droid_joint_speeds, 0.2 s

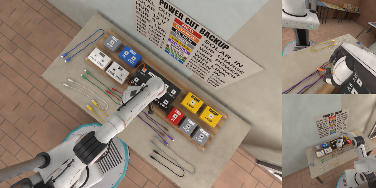R joints -14 43 79 -129 -108 86, 539 160 90, -8 -25 -96, -80 60 -9, 11, tips 24 44 154, 25 90 156, 9 62 105, -14 57 94, -30 55 84. Torso joints 487. Base. Camera 529 49 1277, 7 13 -99, 86 -51 0

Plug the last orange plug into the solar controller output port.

[-0.03, 0.44, -0.39, 0.18, -0.68, 0.45, 0.92, 0.000, 0.000, 0.000, 0.000, 0.000, 0.000, 0.000, 0.000, 0.000, 0.000, 0.000, 0.000, 0.000, 0.000, 0.000, 0.000, 0.000, 0.000, 0.00]
